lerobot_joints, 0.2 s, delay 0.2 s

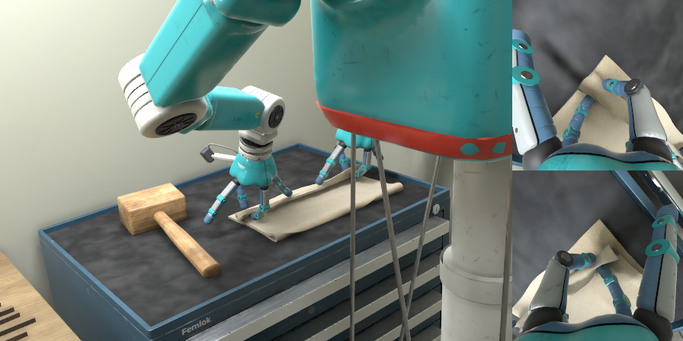R joints 79 32 -125 87 58 -35 -82, 466 -207 29, 26 -2 -97, -97 3 -26, 8, tips 0 -12 121, 88 0 116, 0 9 120, -87 0 116. L joints 53 16 -78 72 -138 68 71, 471 57 28, 27 -1 -96, 96 -5 27, 21, tips 0 18 123, 92 0 111, 0 -17 123, -91 0 113. Torso joints 681. Camera -422 676 516, 76 -55 -35, -61 -79 -8
{"right_j1.pos": 79.2, "right_j2.pos": 32.4, "right_j3.pos": -124.9, "right_j4.pos": 87.2, "right_j5.pos": 58.5, "right_j6.pos": -35.3, "right_j7.pos": -82.1, "right_grip.pos": 6, "right_thumb_x.pos": 0.0, "right_thumb_y.pos": -12.0, "right_thumb_z.pos": 120.8, "right_index_x.pos": 87.6, "right_index_y.pos": 0.0, "right_index_z.pos": 115.7, "right_middle_x.pos": 0.0, "right_middle_y.pos": 9.4, "right_middle_z.pos": 120.1, "right_ring_x.pos": -87.1, "right_ring_y.pos": 0.0, "right_ring_z.pos": 115.8, "left_j1.pos": 53.1, "left_j2.pos": 16.1, "left_j3.pos": -77.8, "left_j4.pos": 72.0, "left_j5.pos": -138.2, "left_j6.pos": 67.7, "left_j7.pos": 71.0, "left_grip.pos": 17, "left_thumb_x.pos": 0.0, "left_thumb_y.pos": 17.9, "left_thumb_z.pos": 123.2, "left_index_x.pos": 92.2, "left_index_y.pos": 0.0, "left_index_z.pos": 111.5, "left_middle_x.pos": 0.0, "left_middle_y.pos": -16.8, "left_middle_z.pos": 122.9, "left_ring_x.pos": -91.1, "left_ring_y.pos": 0.0, "left_ring_z.pos": 113.0, "t1.pos": 680.7}

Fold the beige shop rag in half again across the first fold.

{"right_j1.pos": 82.0, "right_j2.pos": 34.1, "right_j3.pos": -124.1, "right_j4.pos": 90.2, "right_j5.pos": 62.6, "right_j6.pos": -37.6, "right_j7.pos": -81.5, "right_grip.pos": 27, "right_thumb_x.pos": 0.0, "right_thumb_y.pos": -24.1, "right_thumb_z.pos": 123.2, "right_index_x.pos": 97.1, "right_index_y.pos": 0.0, "right_index_z.pos": 107.9, "right_middle_x.pos": 0.0, "right_middle_y.pos": 24.8, "right_middle_z.pos": 123.1, "right_ring_x.pos": -96.1, "right_ring_y.pos": 0.0, "right_ring_z.pos": 108.8, "left_j1.pos": 54.0, "left_j2.pos": 17.4, "left_j3.pos": -75.7, "left_j4.pos": 75.3, "left_j5.pos": -136.6, "left_j6.pos": 71.1, "left_j7.pos": 74.0, "left_grip.pos": 27, "left_thumb_x.pos": 0.0, "left_thumb_y.pos": 24.2, "left_thumb_z.pos": 123.3, "left_index_x.pos": 95.8, "left_index_y.pos": 0.0, "left_index_z.pos": 108.1, "left_middle_x.pos": 0.0, "left_middle_y.pos": -23.9, "left_middle_z.pos": 123.3, "left_ring_x.pos": -97.3, "left_ring_y.pos": 0.0, "left_ring_z.pos": 108.3, "t1.pos": 680.8}
